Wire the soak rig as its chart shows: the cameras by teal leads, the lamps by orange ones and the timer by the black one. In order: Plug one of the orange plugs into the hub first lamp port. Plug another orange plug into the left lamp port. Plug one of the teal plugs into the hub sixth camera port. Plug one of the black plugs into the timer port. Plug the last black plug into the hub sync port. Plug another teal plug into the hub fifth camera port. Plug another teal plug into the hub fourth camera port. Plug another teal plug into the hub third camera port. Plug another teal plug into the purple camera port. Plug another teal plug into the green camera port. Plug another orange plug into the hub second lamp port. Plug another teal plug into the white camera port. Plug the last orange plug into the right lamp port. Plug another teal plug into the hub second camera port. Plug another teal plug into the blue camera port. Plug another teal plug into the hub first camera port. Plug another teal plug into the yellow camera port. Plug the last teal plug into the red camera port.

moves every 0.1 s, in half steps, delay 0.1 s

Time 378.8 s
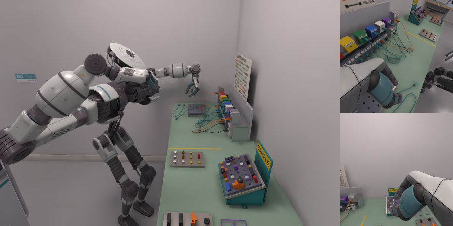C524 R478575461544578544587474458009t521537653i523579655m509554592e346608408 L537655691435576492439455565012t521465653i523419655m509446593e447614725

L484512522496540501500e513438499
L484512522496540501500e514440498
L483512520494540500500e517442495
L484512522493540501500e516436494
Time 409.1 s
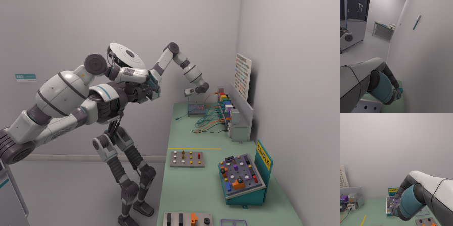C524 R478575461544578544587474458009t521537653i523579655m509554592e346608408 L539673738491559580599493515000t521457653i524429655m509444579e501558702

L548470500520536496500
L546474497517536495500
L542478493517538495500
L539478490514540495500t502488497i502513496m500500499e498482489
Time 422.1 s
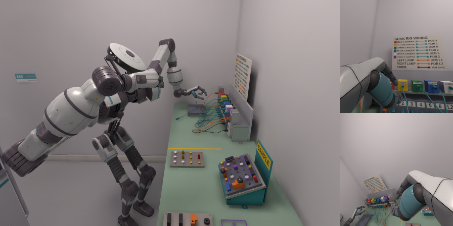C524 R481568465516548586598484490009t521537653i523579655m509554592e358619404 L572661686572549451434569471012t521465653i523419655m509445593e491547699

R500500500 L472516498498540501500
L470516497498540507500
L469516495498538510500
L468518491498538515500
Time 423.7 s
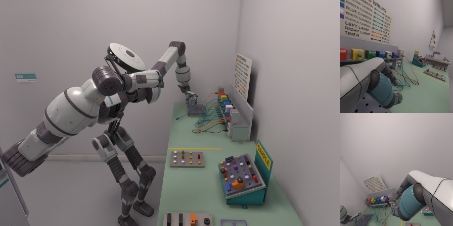C524 R481568465516548586598484490009t521537653i523579655m509554592e358619404 L539677675475565428420527553012t521465653i523419655m509445593e513552691

L463530479517532520500
L462532478519532518500
L462536478520532517500
L463536479519530515500
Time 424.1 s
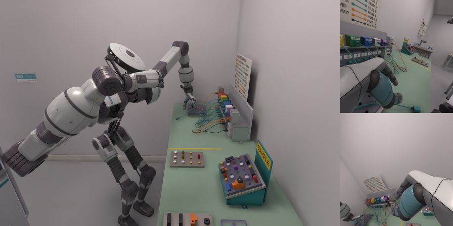C524 R481568465516548586598484490009t521537653i523579655m509554592e358619404 L530684671452567444431510572012t521465653i523419655m509445593e519552686

L470534484515524511500
L477528489512518508500
L483522493510514505500e525506480
L490514495e523504480
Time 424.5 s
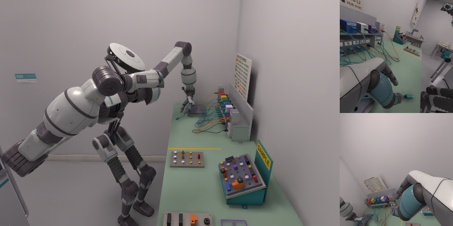C524 R481568465516548586598484490009t521537653i523579655m509554592e358619404 L524690669439568460443497582012t521465653i523419655m509445593e525553682

L497506497503504500500
hold
hold
hold
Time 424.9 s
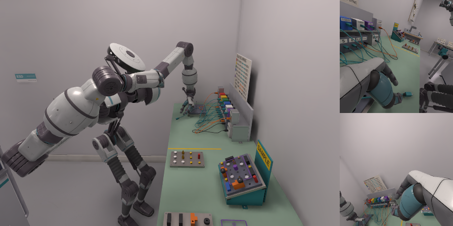C524 R481568465516548586598484490009t521537653i523579655m509554592e358619404 L523692669437568463445495584012t521465653i523419655m509445593e528553679

hold
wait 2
R498502501 L500500497
hold
L500500500
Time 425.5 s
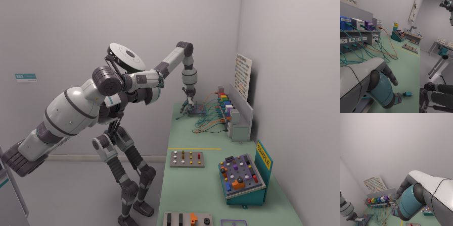C524 R481568465516548586598484490009t521537653i523579655m509554592e358619404 L523692669437568463445495584012t521465653i523419655m509445593e528553679

hold
hold
L479506489498506501500e510506494
L459514478497510500500e527510479
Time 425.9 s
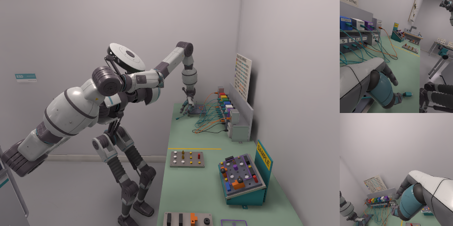C524 R481568465516548586598484490009t521537653i523579655m509554592e358619404 L523692669437568463445495584012t521465653i523419655m509445593e528553679

L449520470498514501500e527510479
R502500499 L458522473500514500500e518510490
L471524483
L483528493
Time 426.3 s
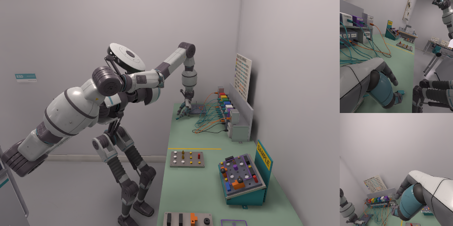C524 R481568465516548586598484490009t521537653i523579655m509554592e358619404 L514695664434568467452496588012t521465653i523419655m509445593e532555676

L494528500
L498526501
L502514499
L499506498
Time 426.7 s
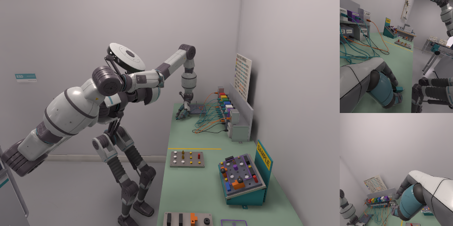C524 R481568465516548586598484490009t521537653i523579655m509554592e358619404 L512701663434568468454496588012t521465653i523419655m509445593e533559678

L499504498
Lt499500500
Li499498500
Lt499497500i500501500
L502504496t499496500i500503500
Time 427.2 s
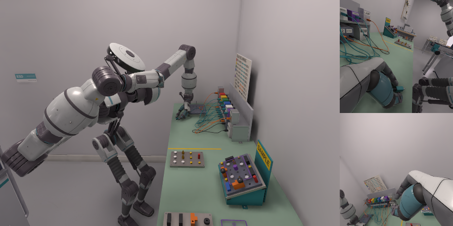C524 R481568465516548586598484490009t521537653i523579655m509554592e358619404 L512701663434568468454496588012t522466653i524420654m509445593e533559679

hold
L502504496t499495500
Li500503501
Lt498495500
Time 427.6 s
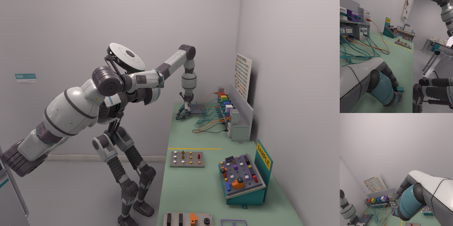C524 R481568465516548586598484490009t521537653i523579655m509554592e358619404 L513701662434568468454496588007t523462653i524423654m509445593e533559679

Lt498495500i500503501
Lt498495500i500506500
Lt498495500i500507500
Lt498494499i500508499
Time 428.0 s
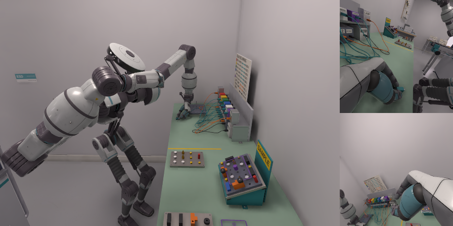C524 R481568465516548586598484490009t521537653i523579655m509554592e358619404 L513701662434568468453496588001t523458654i524426656m509445593e533559678

Lt499494498i501506498m500500499
Lt500489496i502511496m500501496
Lt500484494i503515494
Lm500500496
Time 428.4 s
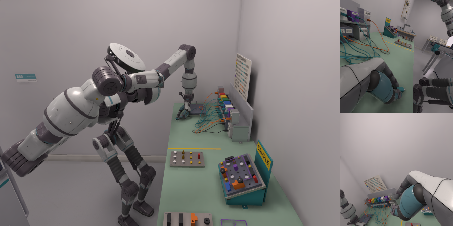C524 R481568465516548586598484490009t521537653i523579655m509554592e358619404 L513701662434568468454496588000t523457654i524428656m509446592e533559678

Li502515495m500500496
L500502500m500500496
L504492502
L510478505m500500496
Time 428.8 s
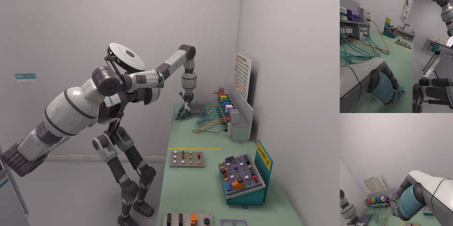C524 R481568465516548586598484490009t521537653i523579655m509554592e358619404 L513701662434568468454496588000t523456653i524429655m509446586e533559678

L519458510503498500500t501487496i502514495m500500496
L529440515504496499500t501492498i502509497
L544424520510492499500t501493499i501508498m500500497
L554416525516486500500m500499498
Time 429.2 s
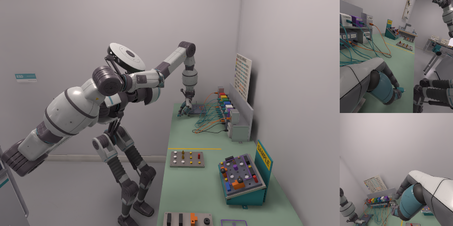C524 R481568465516548586598484490009t521537653i523579655m509554592e358619404 L517692665435569469452494587000t522456653i524428655m509446582e532553674

L565416528521480500500t501492498m500499498
L569422533524476500500t502491497i502510497m500499498
L570432534525472502500t502489497i502511496e497448433
L567444534527470503500t502488497i502513496m500499499
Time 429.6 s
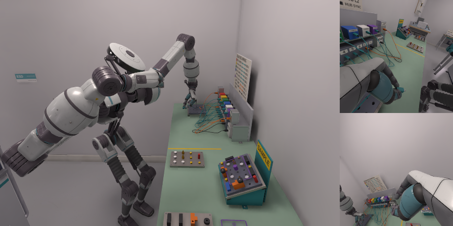C524 R481568465516548586598484491009t521537653i523579655m509554592e358619404 L531675671439574470440481578000t522456653i524428656m509445579e529538663

L563454530527470506500t501487496i502514495
L560460529525470507500t501485495i502515495
L559464531522468507500t502485495i503516494
L556468530521466508500
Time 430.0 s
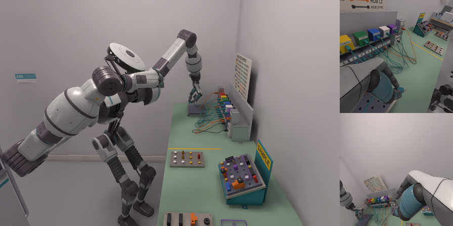C524 R481568465516548586598484490009t521537653i523579655m509554592e358619404 L544666677442576471426466558000t522456653i524428656m509444579e531531650

L553474530518466508500
L552476529516466510500
L548480527514464509500
L545482527511462506500e520510472
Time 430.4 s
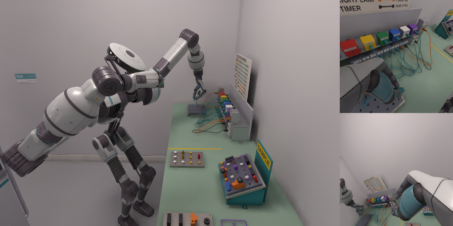C524 R481568465516548586598484490009t521537653i523579655m509554592e358619404 L555660684444576466418454534000t522456653i525428655m509444579e534531642

Re496496501 L541484525508462506500e517510480
L537484526505462506500e515510487
L532486525504462505500
L528490523501460502500
